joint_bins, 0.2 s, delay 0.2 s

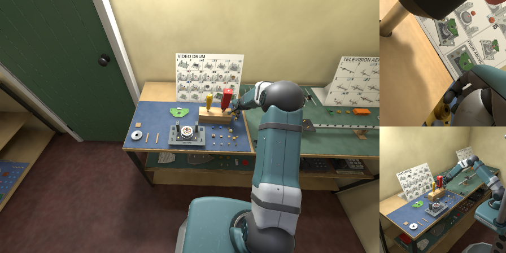R joints 0 50 90 0 -19, 719 9 1, 7 -19 -98, 96 27 1, 18, tips 17 24 106, 17 70 107, 6 44 74. Torso joints 571. Base. Head 10 53. Camera 13 186 729, 59 11 -80, 18 -98 0

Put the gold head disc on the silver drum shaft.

128 128 128 128 128 25 128 128 128 128 126 128 128 128 128 128 128 128 128 128 128
